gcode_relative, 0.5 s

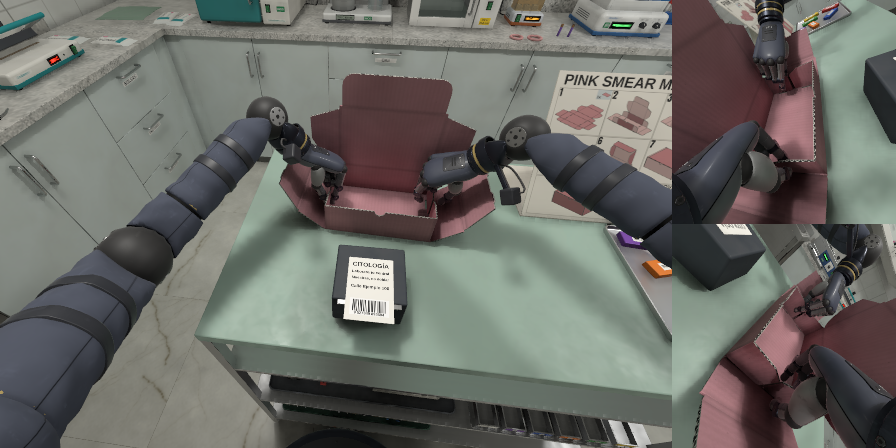R 612 -213 909, 26 -4 -96, 16 99 0, 17, tips 15 24 124, 15 69 125, 6 43 72, -10 40 63, -21 39 57. L 611 14 909, -15 -3 -99, -33 95 2, 0, tips 11 -40 124, 17 -50 125, 6 -45 63, -10 -42 54, -22 -42 50. Base. Head 0 49. Camera 122 0 1381, 66 0 -75, 0 -100 0

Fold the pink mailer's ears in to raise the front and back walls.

T1 G91 G1 X-16.6 Y-3.6 Z67.0 A3.1 B2.0 C-0.2 S17.5
T1 M100 (middle) 0.1 -0.3 1.5
T1 M100 (ring) 0.0 0.0 2.4
T1 M100 (little) -0.3 -0.1 1.6
